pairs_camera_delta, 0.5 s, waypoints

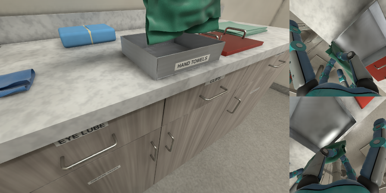R 148 -222 267, 1 77 63, 50 54 -68, 1, tips 0 -3 120, 94 0 109, 0 11 120, -95 0 109. L 20 -197 235, -2 79 62, -50 -54 68, 0, tips 0 3 120, 99 0 106, 0 -11 120, -101 0 104. Base. Head 0 39. Camera 166, 0 -78 -63

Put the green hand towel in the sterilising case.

R: position x=+10 y=-36 z=+61 rotation rx=+0.0 ry=-10.2 rz=-8.7 grip=-1 thumb thumb_x=+0 thumb_y=+12 thumb_z=-8 index index_x=+3 index_y=+0 index_z=-3 middle middle_x=+0 middle_y=-10 middle_z=-5 ring ring_x=-2 ring_y=+0 ring_z=-2 | L: position x=+20 y=-14 z=+41 rotation rx=+0.3 ry=-10.5 rz=-8.3 grip=-1 thumb thumb_x=+0 thumb_y=-10 thumb_z=-7 index index_x=-1 index_y=+0 index_z=+0 middle middle_x=+0 middle_y=+9 middle_z=-4 ring ring_x=+1 ring_y=+0 ring_z=+1 | base forward=+0 left=+0 turn_left=+0.0 | head pan=+0.4 tilt=-0.1
